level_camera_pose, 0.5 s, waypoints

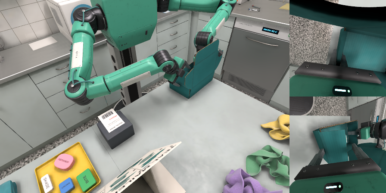R 146 520 686, 50 74 44, 56 -67 49, 94. L 285 604 816, 7 100 -6, -75 2 -66, 9. Camera 625, -7 68 73, 100 10 0
R536630422550574544556433549094 L571651454507600494425502434009

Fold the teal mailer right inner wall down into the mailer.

R534629419563554556541416536088 L571652454508600495425503434004
